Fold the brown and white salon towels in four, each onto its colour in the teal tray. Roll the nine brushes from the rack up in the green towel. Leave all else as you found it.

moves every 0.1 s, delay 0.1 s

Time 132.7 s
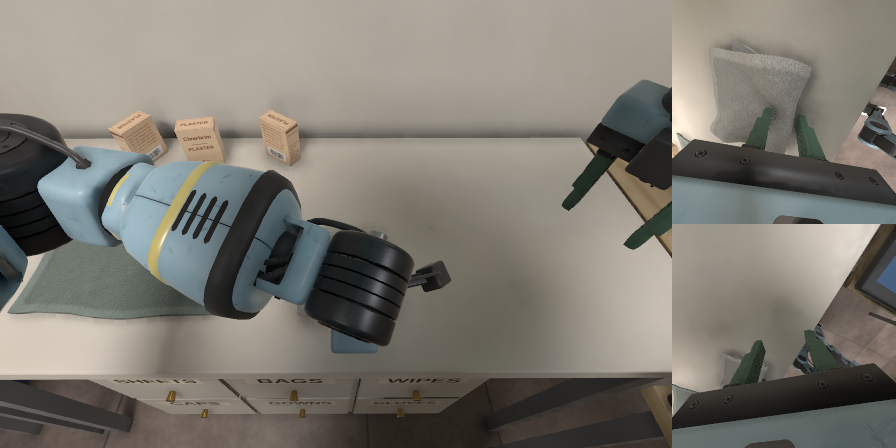C552 R572572306500600500561500421056e633529261 L505611301500594535499535407033e431553303 E500552

L500501491492500500504
L500499491493500500500
L500498493493500500503e498498499
L499497495493500500500
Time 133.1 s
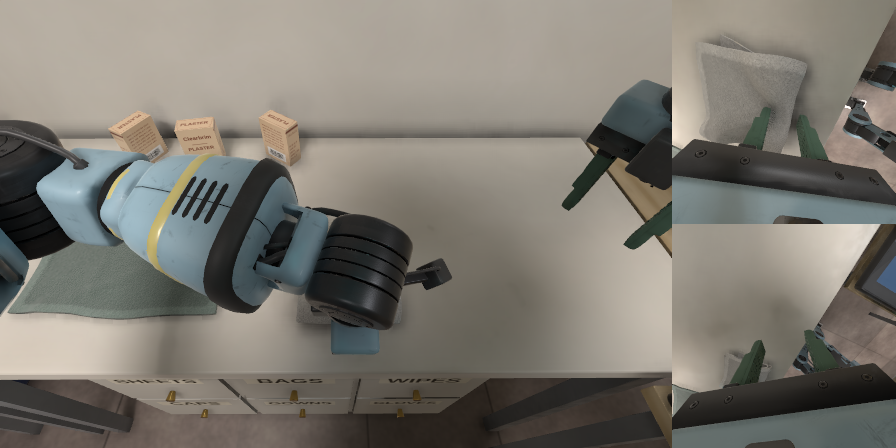C552 R572572306500600500561500421056e633529261 L505611297500597524499524403041e430554303 E500552

L499494496494500500500
L498490496495500500500
L498486497495500500504
L497485497495500500500
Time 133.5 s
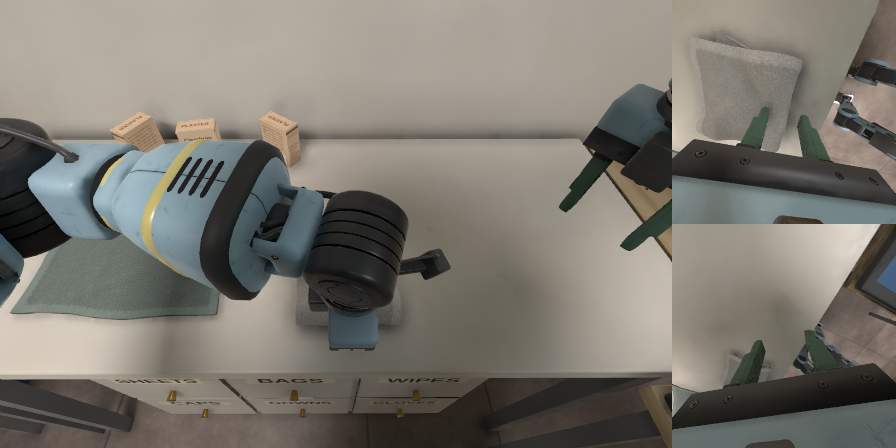C552 R572573306500600500561500421056e633529261 L504609296500599516499516401045e429553303 E500552

L496486498495500500500
L495487500496500499500
L494489501497500497500
L491490503497500497500
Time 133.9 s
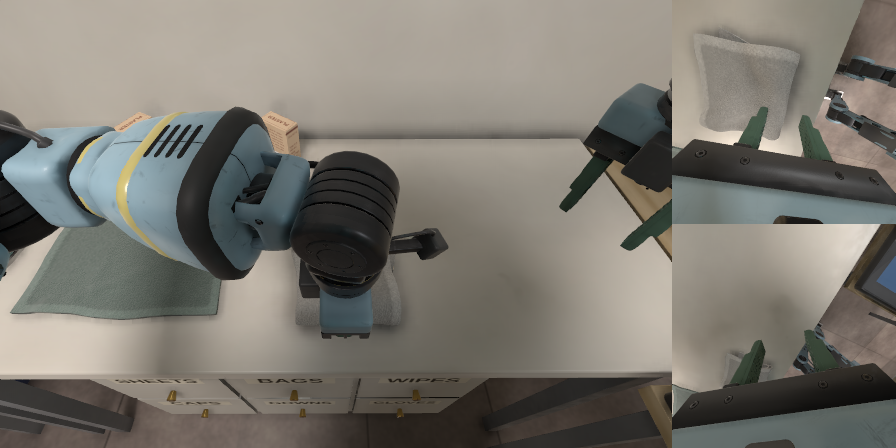C552 R572573306500600500561500421056e633529261 L503603295501600509499509400045e426551303 E500552

L488491506498500497500
L485491508498500497500
L483491509498501497500
L480491511498501497500
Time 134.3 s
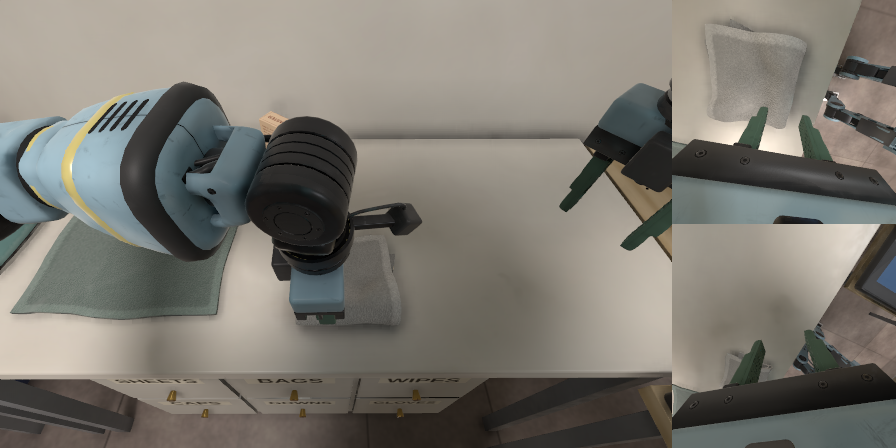C552 R572573306500600500561500421056e633529261 L497598298506600506499506400045e418551301 E500552

L478491513498500497500
L476492515497500496500
L475493516497500496500
L472493517498500497500
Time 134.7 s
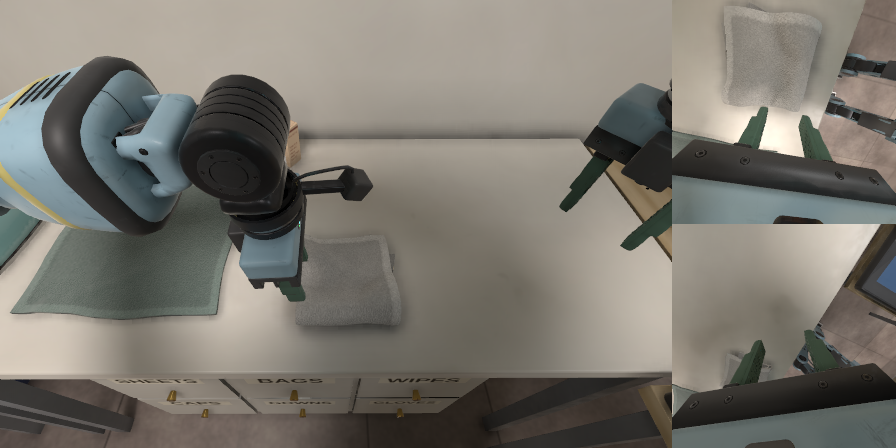C552 R572573306500600500561500421056e633529261 L487595304512599502499502400045e406550298 E500552

L473494517498500498500e474496488
L483496511499500498500
hold
L500500500
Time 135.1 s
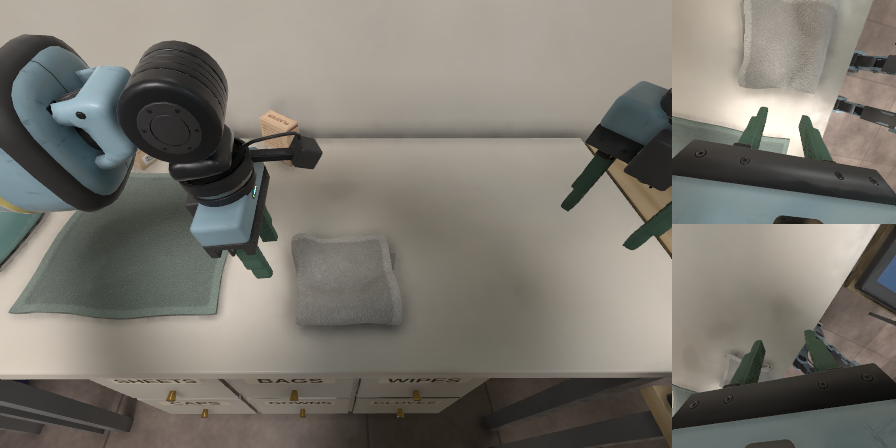C552 R572572306500600500561500421056e633529261 L478592310515599500499500400045e396549293 E500552

hold
hold
L500500500
L508503496501500501500
L522508489503500503500
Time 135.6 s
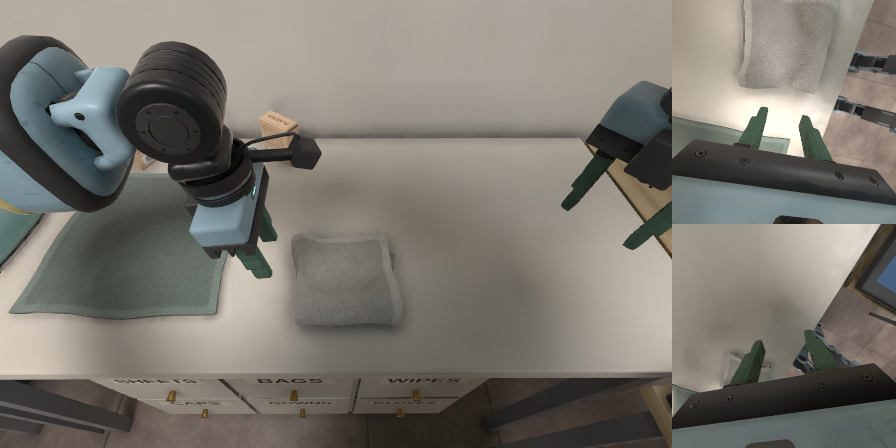C552 R572572306500600500561500421056e633529261 L478592310515599500499500400045e396549292 E500552

L531512484505500504500
L532513484506499504500
L529514485506499504503
L526513486506500504500
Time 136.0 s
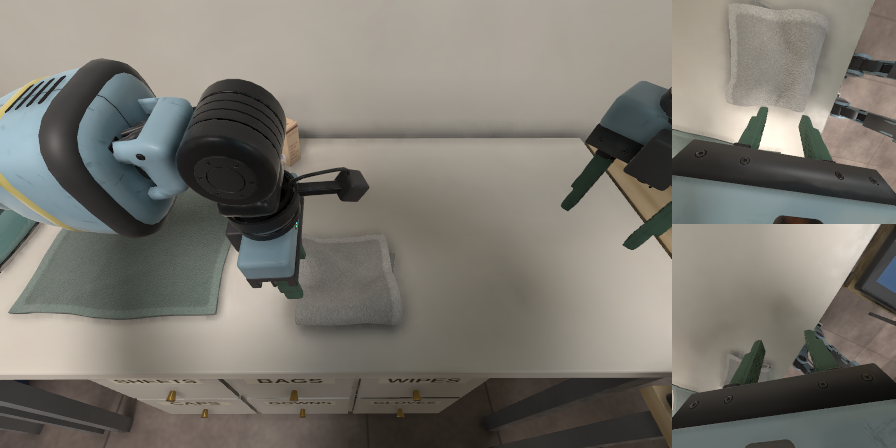C552 R572572306500600500561500421056e633529261 L489597304510599507499507400045e407550298 E500552

L523512489506500504495
L521512491506499503500
L517512493506499503495
L511511496506500504500
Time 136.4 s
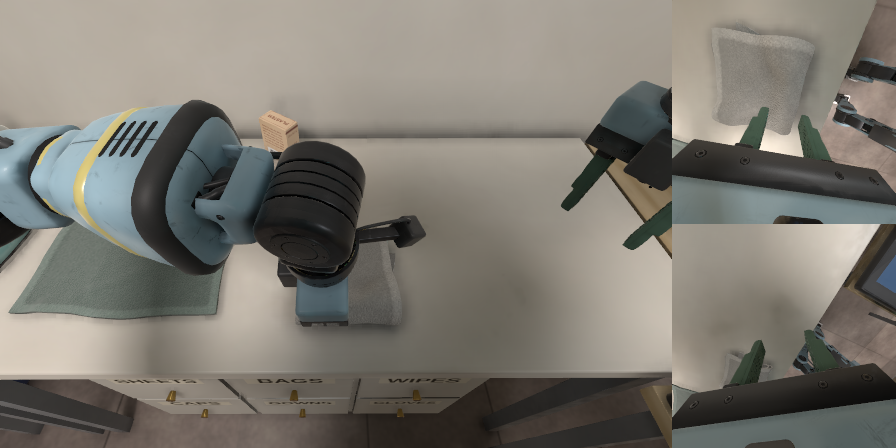C552 R572572306500600500561500421056e633529261 L500602299504599516499516401043e421551302 E500552

L507511498504500503500e516499502
L505511500502500501500
L504510500
L503510500500500500500
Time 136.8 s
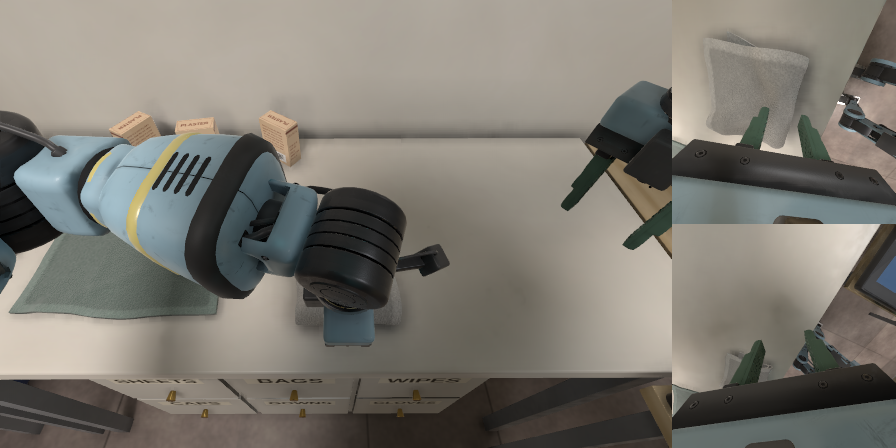C552 R572572306500600500561500421056e633529261 L504607298500598522499522402042e428552303 E500552

L503510501
L502510501
L501510501
L501509501
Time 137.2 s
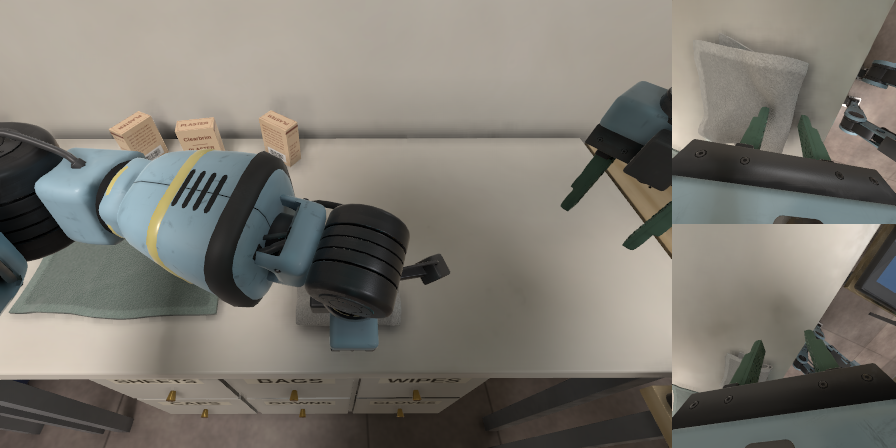C552 R572572306500600500561500421056e633529261 L505612298500598522499522402042e429555302 E500552

L501507501
hold
hold
hold
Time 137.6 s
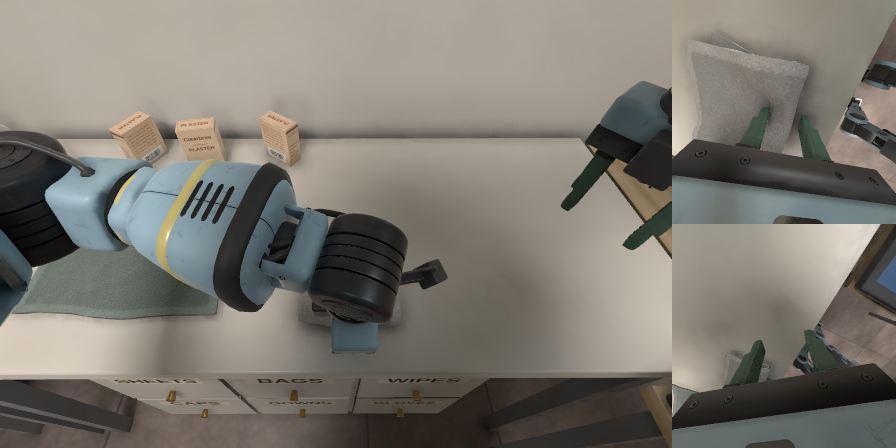C552 R572572306500600500561500421056e633529261 L505614298500598522499522402042e430556302 E500552

L500500499500500500496
L500500498500500500492
L500500498
L500500497500500500495
hold
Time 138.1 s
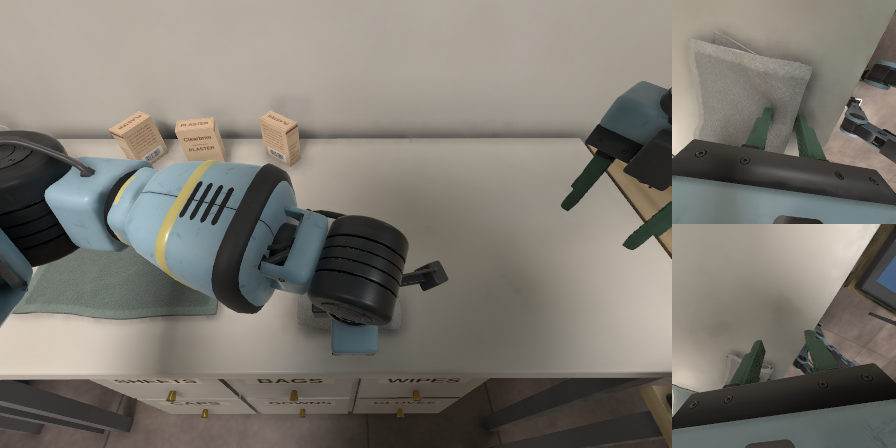C552 R572572306500600500561500421056e633529261 L505614298500598522499522402034e430556302 E500552

L500501498499500500496
L500501498
L500501497500500500496
L500500497
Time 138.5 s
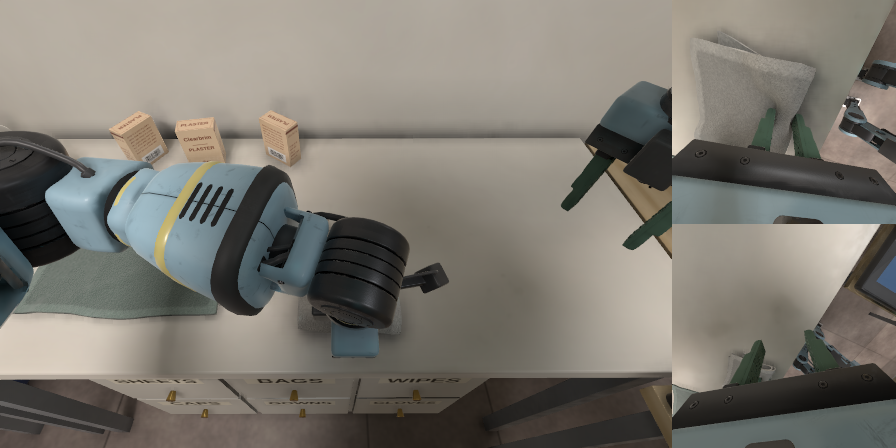C552 R572572306500600500561500421056e633529261 L505614297500598522499522402025e430556302 E500552

L500501497500500500495
L500501497
L500501497499500500496
L500500498
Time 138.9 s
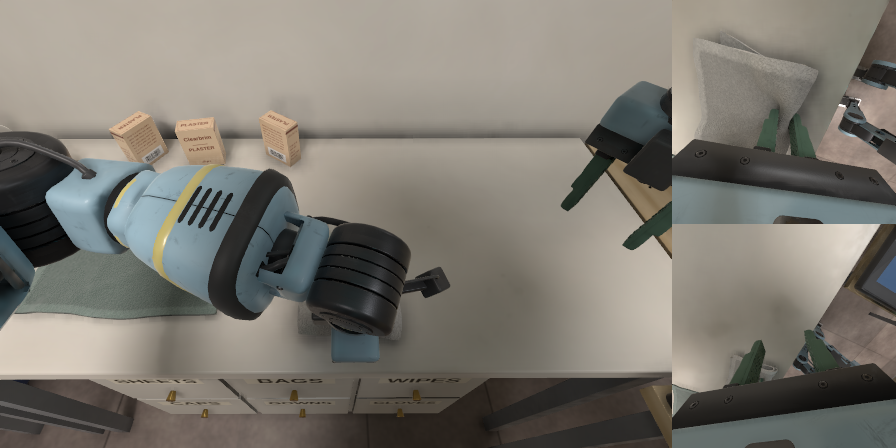C552 R572572306500600500561500421056e633529261 L505614295500597522499522403017e430556302 E500552

L500501498500500500495
L500501497
L500501497
hold
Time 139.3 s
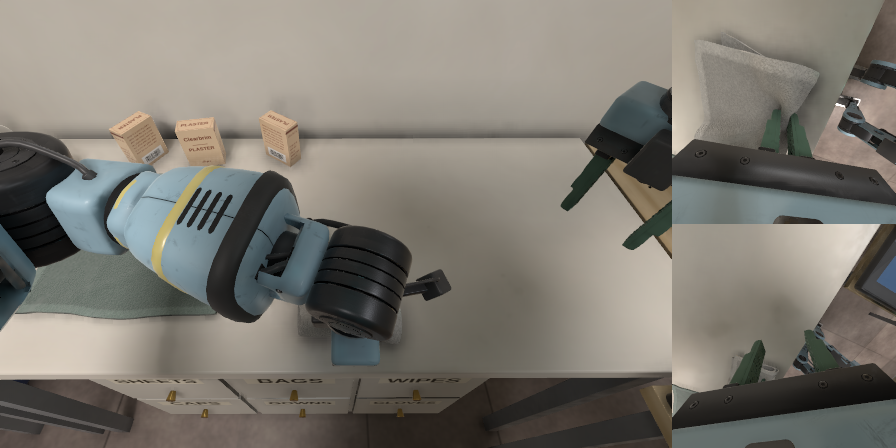C552 R572572306500600500561500421056e633529261 L505614295501597522499522403011e430556302 E500552

hold
L500501499499500500497
L500501499499500500504
hold
L499501500500500500492
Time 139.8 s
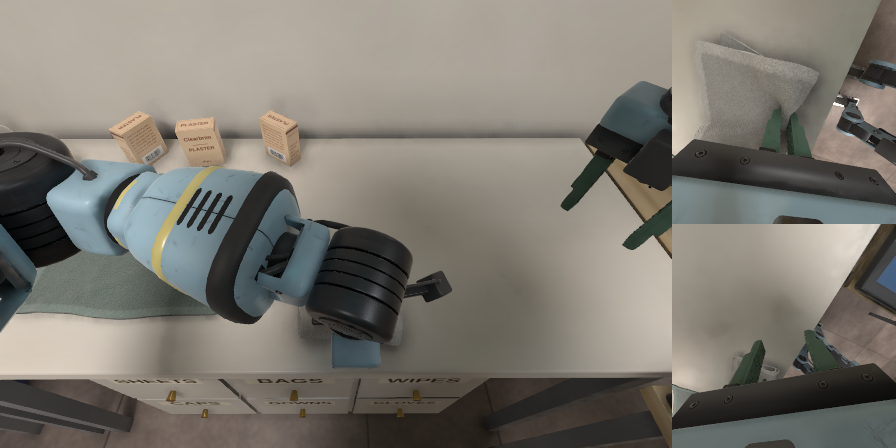C552 R572572306500600500561500421056e633529261 L505614294501598522499522402010e431557302 E500552

hold
L500501500500500501497
hold
L500501500500500500495
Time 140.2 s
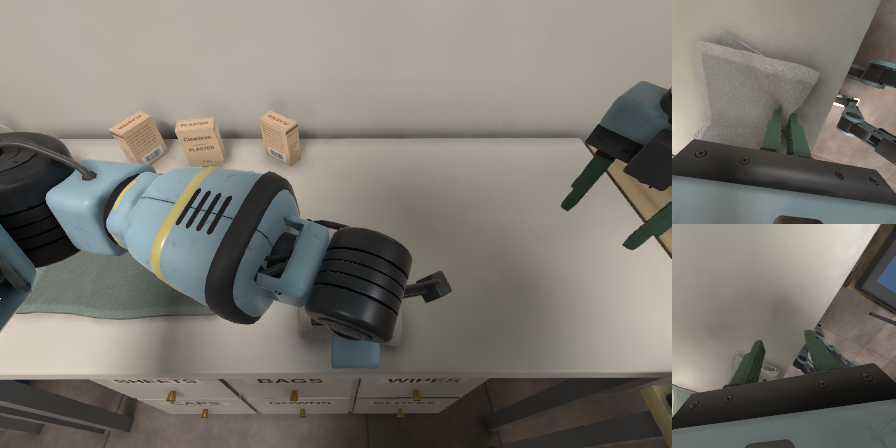C552 R572572306500600500561500421056e633529261 L505614294500598522499522402009e431557302 E500552

hold
hold
hold
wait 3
L500496503498500500500
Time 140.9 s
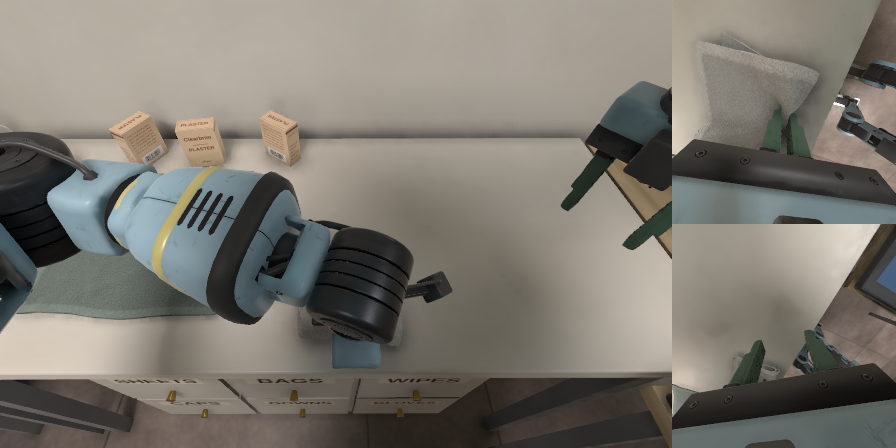C552 R572572306500600500561500421056e633529261 L505614294500598522499522402009e431557302 E500552

L500491505497500500500
L499488506497500500500
L499488507497500500500
L500487507497500500500
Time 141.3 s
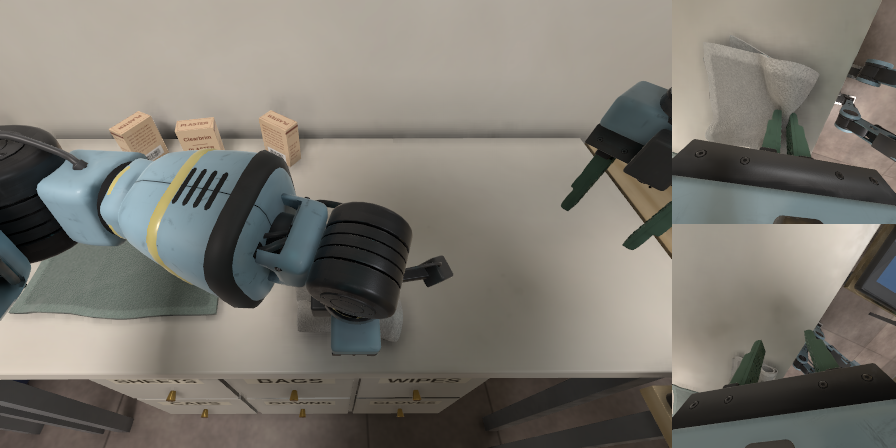C552 R572572306500600500561500421056e633529261 L505610296500598518499518402009e430555302 E500552

L500487506497500500500
L500487506496500500500
L500486506496500500500
L500486506497500500500
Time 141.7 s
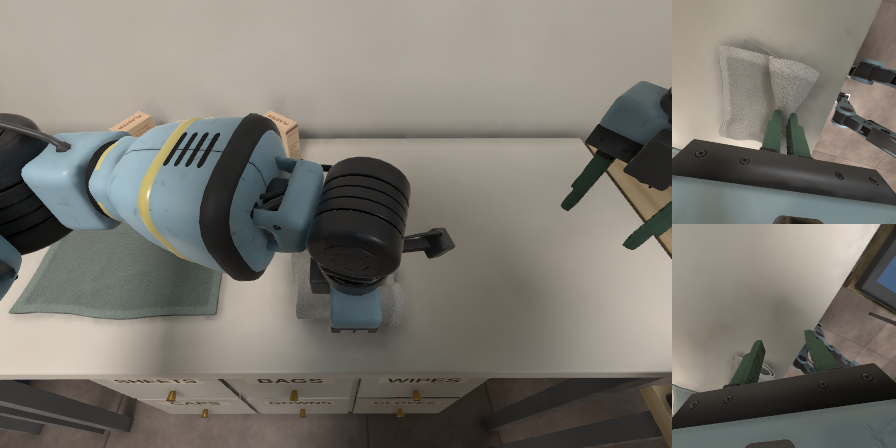C552 R572572306500600500561500421056e633529261 L505604299500599513499513401009e429552303 E500552

L500485506497499500500
L500485506497497500500e500489501
L500484507497495500500
L500483508497495500500
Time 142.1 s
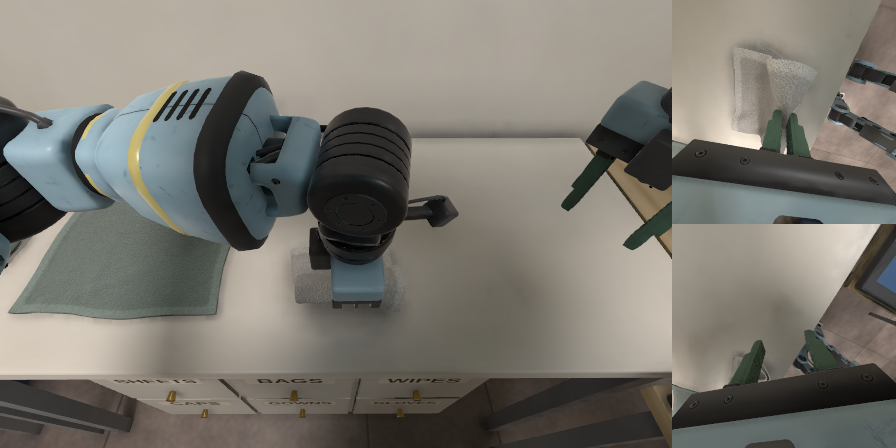C552 R572572306500600500561500421056e633529261 L505597301500600509502509400009e428548303 E500552

L500481509497494500500
L499481509497494500500
L499481508498494499500
L498481509498493499500
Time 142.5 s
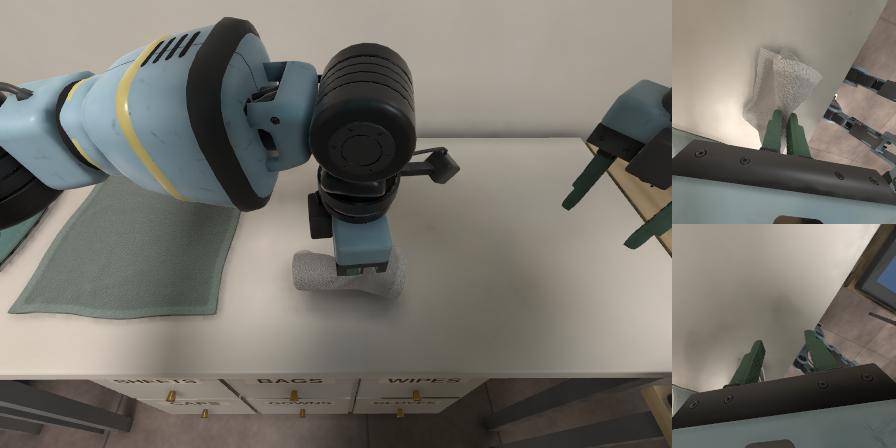C552 R572572306500600500561500421056e633529261 L505589305499600505510505401009e429544303 E500552

L498481509498493500500
L498482508497493500500
L498483505498493500500
L498485503498493500500e498487499
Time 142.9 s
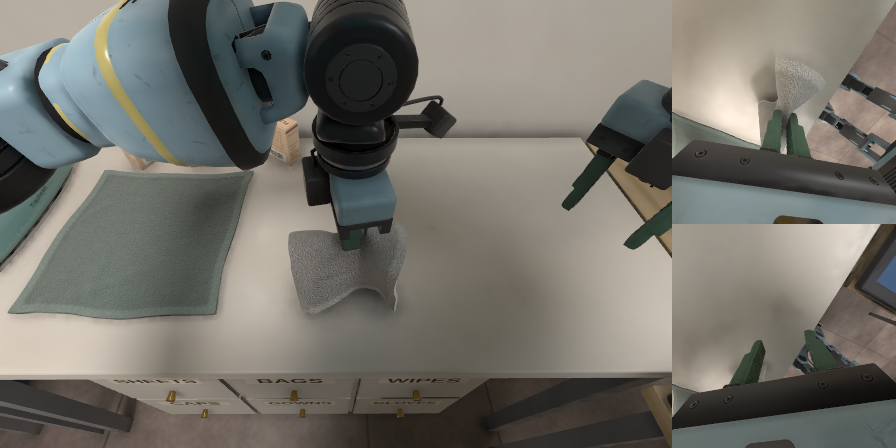C552 R572572306500600500561500421056e633529261 L504581309500600502519502402009e429541303 E500552

L498487502498493500500e496484498
L497488501498489500500e496482498
Re500499500 L495489500499484500500e494485498
L494490499500482500500
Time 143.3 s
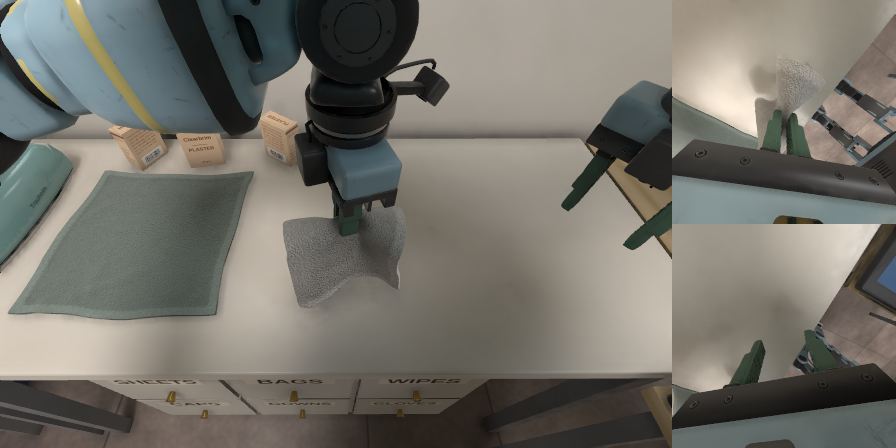C552 R572572306500600500561500421056e633528260 L503575309499600499533500406009e428533302 E500552

L493489499500482499500
L491493498500482500500
L490491497500482500500
L489492496500482500500
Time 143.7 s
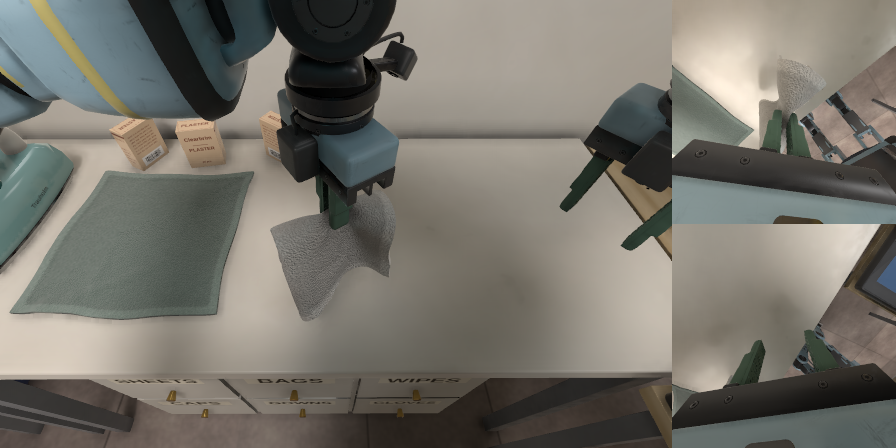C552 R572572306500600500561500421056e633529261 L500572309500600500556500417009e425532302 E500552

L488492496500482500500
L487493495500482500500
L486494494500482500500
L486495493499482501500e486492495
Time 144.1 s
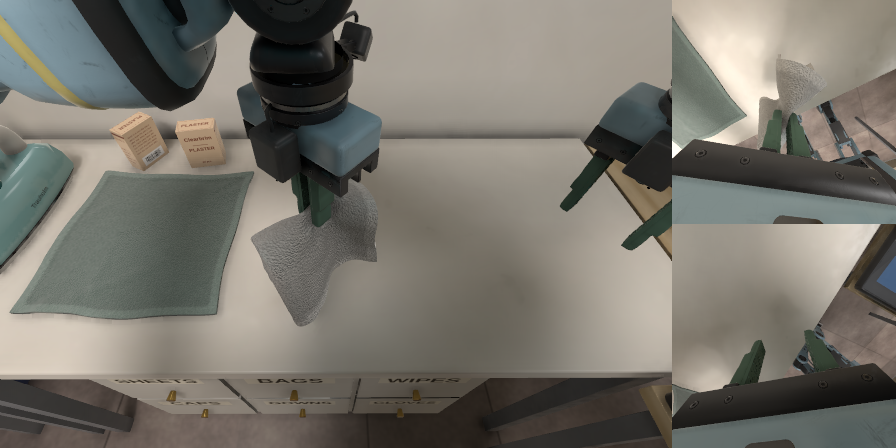C552 R572572306500600500561500421056e633529261 L494569307500600500576500435008e419530300 E500552

L487496493499483501500
L492498496500489500500
hold
L500499500
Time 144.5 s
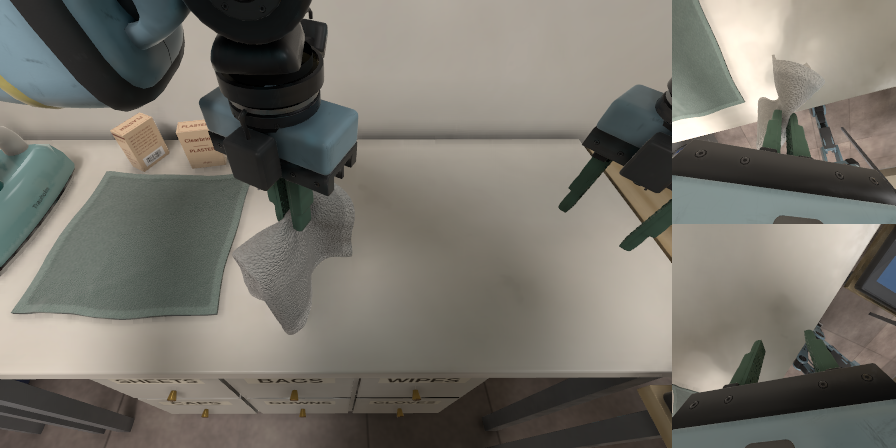C552 R572573307500600500561500421056e633529261 L490568305500600500587500451008e414528299 E500552

hold
hold
L500500500500499500500
hold
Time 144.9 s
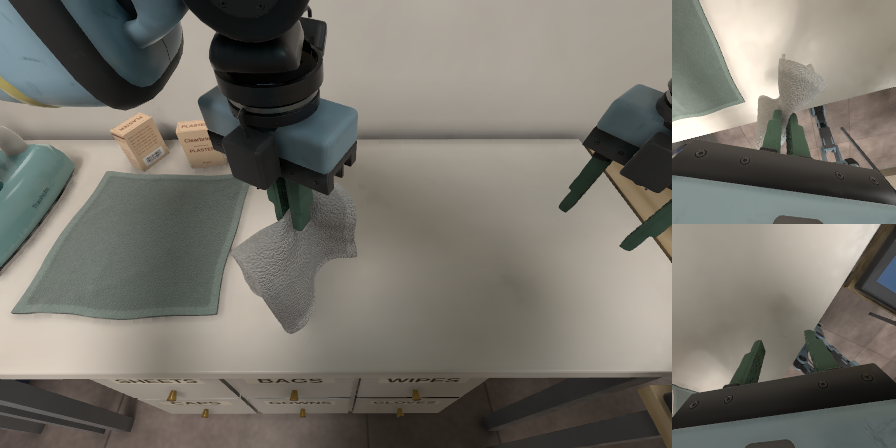C552 R572573306500600500561500421056e633529261 L490568305500600500587500451008e414528299 E500552

hold
hold
hold
hold
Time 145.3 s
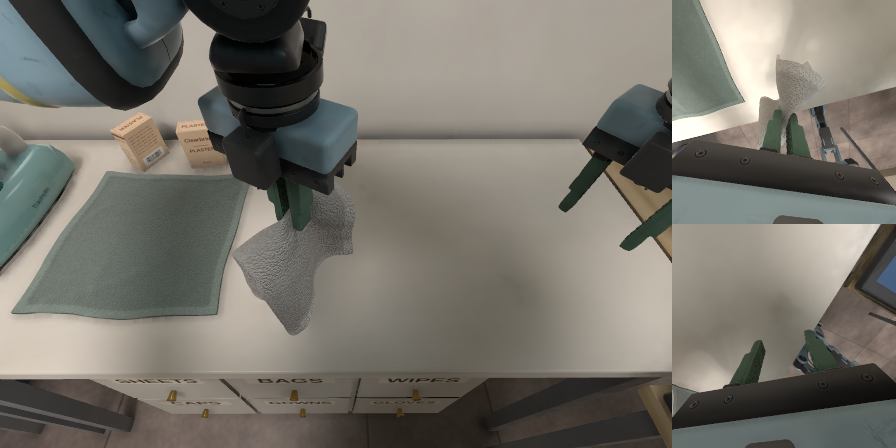C552 R572573306500600500561500421056e633529261 L490568305500600500587500451008e414528299 E500552

hold
hold
hold
hold
